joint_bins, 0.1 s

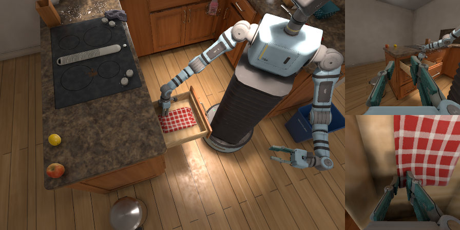R joints 25 34 39 38 -61 15, 401 -491 758, 20 0 -98, 70 70 14, 18. L joints 30 26 56 112 -90 88, 478 185 1041, 24 -97 0, -97 -24 0, 39. Torso joints 422. Camera 923 -159 1970, -39 -20 -90, -45 89 0

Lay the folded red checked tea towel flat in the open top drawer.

123 130 139 129 123 133 38 128 128 128 128 128 128 84 128
